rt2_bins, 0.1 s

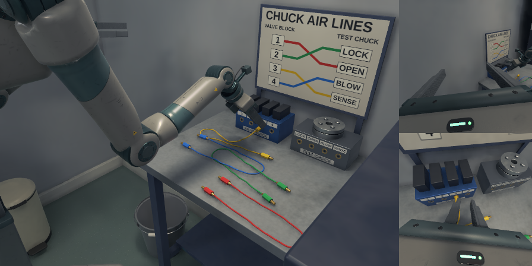R 724 -253 93, 60 -21 -77, -36 -93 -2, 30. L 589 322 365, 84 -54 -7, -54 -84 -2, 128. Base. Camera -135 -795 629, 62 61 -50, 69 -72 -2

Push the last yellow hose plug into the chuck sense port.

0 125 124 128 129 130 115 196 128 128 128 128 128 128 0 128 128 128
